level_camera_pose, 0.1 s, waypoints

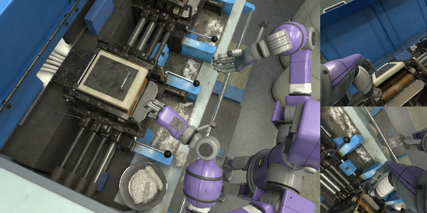R 207 799 515, -98 18 5, 17 98 -1, 14, tips 15 32 124, 21 61 125, 4 61 125, -12 62 121. L -28 779 298, -61 66 45, 53 75 -38, 54, tips 15 -12 124, 23 -81 126, 6 -81 125, -10 -41 66. Base. Camera 1067, -1 93 38, 100 1 0
R552700379402518505517598499014t500500500i500500500m500500500r500500500 L493695325439566545553575462054t500500500i500500500m500500500r500500500 B500500500

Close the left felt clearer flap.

R552700379401517504517599500014m500499500 L499691307436556552544583465054m500500501 B499500500
